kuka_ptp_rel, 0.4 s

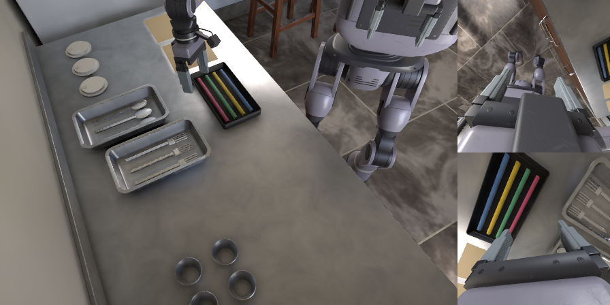R joints 48 80 -33 88 -91 96 -81, 415 -519 110, 14 12 -98, 99 -8 13, 94. L joints 115 0 -75 82 -66 107 -91, 339 -40 288, 0 0 -100, 0 -100 0, 94. Torso joints 354. Camera 1050 -196 764, -52 -20 -83, -30 95 -4

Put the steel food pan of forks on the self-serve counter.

R: PTP_REL {A1 14.45, A2 -11.30, A3 -12.43, A4 -5.20, A5 -8.83, A6 2.28, A7 22.84}
L: PTP_REL {A1 -0.21, A2 0.06, A3 -0.13, A4 0.31, A5 -0.13, A6 -0.22, A7 0.12}
SET_torso({t1 2.1})
